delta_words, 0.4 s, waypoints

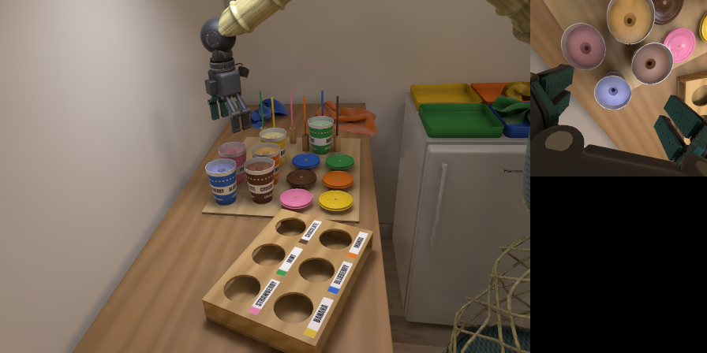R -127 399 1007, 1 100 0, 53 0 -85, 112. Camera 1438, -4 49 87, 100 8 0

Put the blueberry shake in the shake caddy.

R left 42 down 47 near 30 ccw 3 tipleft 1 open 1
